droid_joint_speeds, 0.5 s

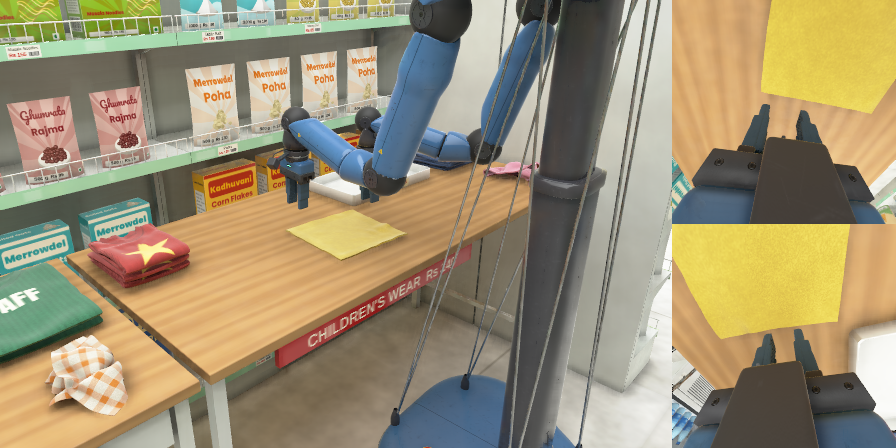R joints -25 10 96 2 -108 -55, 446 -35 881, -4 1 -100, 99 -15 -4, 29. L joints -5 15 95 0 -107 -93, 529 176 907, 4 -1 -100, -99 14 -4, 40. Torso joints 737. Base. Camera -518 1152 1454, 62 -67 -40, -74 -68 -1

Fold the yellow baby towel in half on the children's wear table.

[0.15, 0.28, -0.43, 0.05, 0.05, -0.10, 0.66, -0.03, 0.26, -0.55, -0.01, 0.08, -0.02, 0.57, 0.000, 0.000, 0.000, 0.000]
